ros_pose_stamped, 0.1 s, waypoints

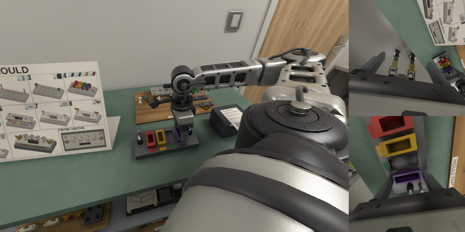R 277 -355 40, 0 0 -100, 78 -63 0, 76. L 434 41 305, 0 0 -100, 0 -100 0, 110. Base. Head -53 40. Camera 91 -68 404, 46 -62 -64, -80 -60 0
right_pose: {position: {x: 0.2773, y: -0.3554, z: 0.0396}, orientation: {x: 0.903, y: 0.429, z: 0.001, w: 0.001}}
right_gripper: {position: 0.0762}
left_pose: {position: {x: 0.4345, y: 0.0411, z: 0.3046}, orientation: {x: 1.000, y: 0.001, z: 0.000, w: 0.000}}
left_gripper: {position: 0.1100}
base: {forward: 0.0000, left: 0.0000, turn_left: 0.000}
head: {pan: -0.932, tilt: 0.694}

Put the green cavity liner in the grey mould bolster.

right_pose: {position: {x: 0.2832, y: -0.3728, z: 0.0728}, orientation: {x: 0.904, y: 0.427, z: -0.002, w: -0.002}}
right_gripper: {position: 0.0759}
left_pose: {position: {x: 0.4348, y: 0.0411, z: 0.3044}, orientation: {x: 1.000, y: 0.001, z: 0.000, w: 0.000}}
base: {forward: 0.0001, left: 0.0001, turn_left: 0.001}
head: {pan: -0.927, tilt: 0.692}
